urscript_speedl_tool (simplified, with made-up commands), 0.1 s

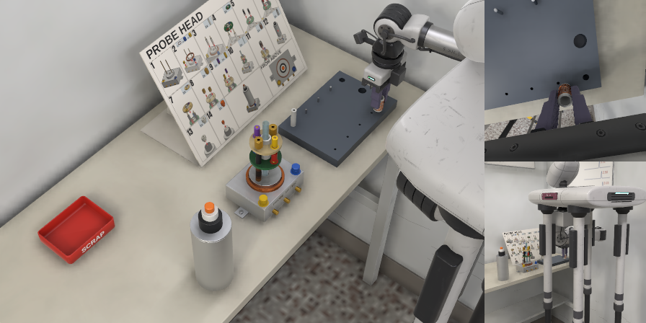R 304 1194 1222, 0 100 0, 64 0 77, 20. Base. Camera 1258, -1 76 65, 100 1 0

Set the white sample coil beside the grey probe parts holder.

speedl(in_tool([0.000, 0.001, 0.025, 0.00, 0.00, 0.00]), a=5)
rq_move(220)
set_base([0.000, 0.000, 0.00])
